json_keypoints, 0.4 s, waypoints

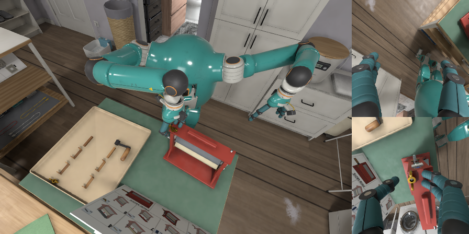R 442 23 236, 0 0 -100, -88 48 0, 47, tips 0 -32 145, 12 31 146, -12 31 146. L 240 420 182, 0 0 -100, 42 -91 0, 126, tips 0 75 145, 12 -74 147, -12 -74 147. Base. Camera 777 82 782, -58 -9 -81, -21 98 5
{"right": {"points": [442.7, 22.8, 356.0, 471.5, 6.7, 235.9, 412.9, 38.9, 236.1], "thumb": [0.0, -32.5, 145.3], "index": [11.5, 31.5, 146.2], "middle": [-11.5, 31.4, 146.5]}, "left": {"points": [240.0, 420.4, 302.0, 271.0, 353.9, 182.1, 209.0, 486.3, 181.8], "thumb": [0.0, 75.1, 145.4], "index": [11.5, -74.1, 146.5], "middle": [-11.5, -74.1, 146.5]}, "base": [0.0, 0.0, 0.000]}

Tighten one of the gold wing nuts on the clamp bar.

{"right": {"points": [442.8, 22.8, 356.3, 465.9, 9.9, 236.3, 418.9, 35.7, 236.4], "thumb": [0.0, -25.1, 145.3], "index": [11.5, 25.6, 146.2], "middle": [-11.5, 24.1, 146.5]}}
